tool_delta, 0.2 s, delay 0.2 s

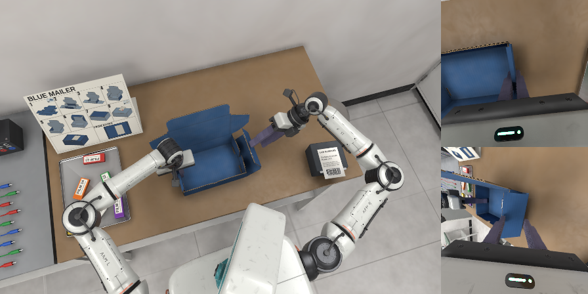R 147 1061 433, -61 77 -20, 73 64 24, 52. L -147 1148 340, -1 100 1, -95 -1 -31, 9. Base. Camera 1181, 1 93 37, 100 -1 0

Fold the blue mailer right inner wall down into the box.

R502526525530501501500 L500499511500501500498 B500500500
